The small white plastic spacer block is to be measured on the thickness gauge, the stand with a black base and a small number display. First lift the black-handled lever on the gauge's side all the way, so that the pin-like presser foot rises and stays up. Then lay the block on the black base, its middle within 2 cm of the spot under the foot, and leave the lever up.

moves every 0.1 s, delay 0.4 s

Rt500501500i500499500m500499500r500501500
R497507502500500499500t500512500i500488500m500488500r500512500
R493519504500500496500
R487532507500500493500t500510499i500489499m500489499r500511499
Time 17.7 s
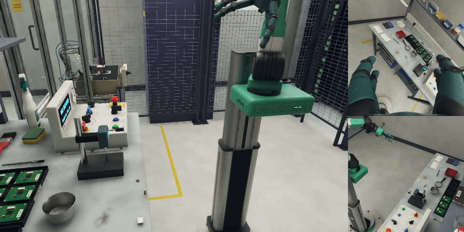C525 R544515423436559451424458549126t518426647i518574647m482574647r482426647e603467526

R483541509499500491500t500507499i500490499m500490499r500510499
R480546509496501490500t500506500i500489500m500489500r500511500
R477547508494502489500t500506500i500488500m500488500r500512500
R474545507493503490500t500506500i500488500m500488500r500512500
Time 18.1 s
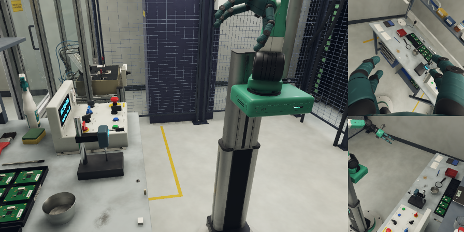C525 R543520424438562451422461549109t518437647i518562647m482562647r482438647e603467526

R470543506492505491500t500507500i500488500m500488500r500512500
R466541507490507492500t500508500i500488500m500488500r500512500
R462536507490508494500t500509500i500488500m500488500r500512500
R459533509490509497500t500509500i500488500m500488500r500512500
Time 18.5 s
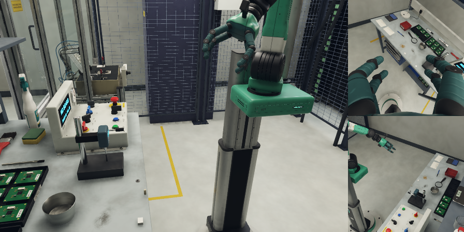C525 R534540427447567448418476553088t518445647i518550647m482550647r482450647e605466519

R458530511491510498500t500509500i500488500m500488500r500512500
R458529513492510499500t500512500i500488500m500488500r500512500
R459530515493510500500t500512500i500488500m500488500r500512500
R460531517494511501500t500512500i500488500m500488500r500512500
